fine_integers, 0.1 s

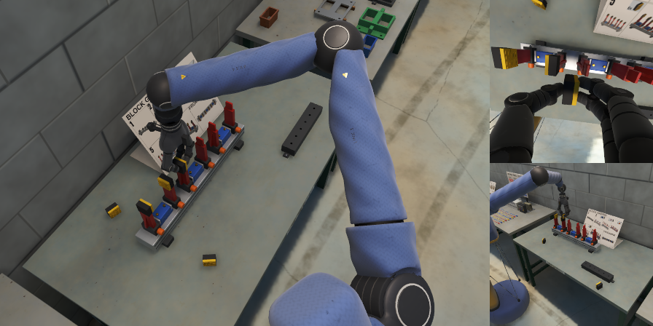R 799 -238 294, -1 2 -100, 34 -94 -2, 19, tips 0 -23 175, 15 19 178, -15 17 178. Base. Camera 107 147 1379, 41 -40 -82, -70 -71 0
79899,-23775,29389,-30731,-5431,152,1871,0,-2291,17540,1517,1912,17755,-1517,1749,17770,0,0,0

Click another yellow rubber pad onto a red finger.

82921,-26026,28795,-31007,-4510,0,403,0,293,16331,1517,-176,16939,-1517,-439,16871,0,2,2
